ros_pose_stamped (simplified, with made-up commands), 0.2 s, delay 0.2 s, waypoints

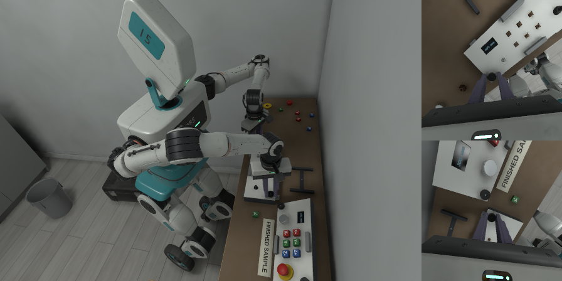R 446 19 54, 0 0 -100, -84 -54 0, 22. L 286 237 54, 0 0 -100, -24 -97 0, 31. Base. Camera 664 -516 868, -48 57 -67, 84 53 -16
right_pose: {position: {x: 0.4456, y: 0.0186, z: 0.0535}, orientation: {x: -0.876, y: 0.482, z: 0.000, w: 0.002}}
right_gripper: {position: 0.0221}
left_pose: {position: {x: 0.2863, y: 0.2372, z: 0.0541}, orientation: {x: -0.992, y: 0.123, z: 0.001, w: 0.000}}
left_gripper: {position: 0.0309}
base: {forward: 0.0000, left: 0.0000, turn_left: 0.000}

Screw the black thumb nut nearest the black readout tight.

right_pose: {position: {x: 0.4450, y: 0.0194, z: 0.0536}, orientation: {x: -0.873, y: 0.488, z: 0.001, w: -0.002}}
right_gripper: {position: 0.0321}
left_pose: {position: {x: 0.2867, y: 0.2365, z: 0.0546}, orientation: {x: -0.991, y: 0.130, z: 0.000, w: -0.001}}
left_gripper: {position: 0.0326}
base: {forward: 0.0000, left: 0.0001, turn_left: 0.000}
